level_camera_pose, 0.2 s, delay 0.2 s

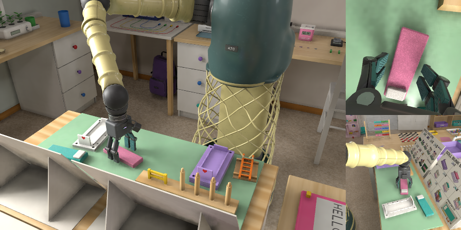R -194 740 949, 0 100 0, -60 0 -80, 76. Camera 774, 0 52 85, 100 1 0
R451685487500600500440500420076

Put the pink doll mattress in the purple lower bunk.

R452685487500600500440500420045
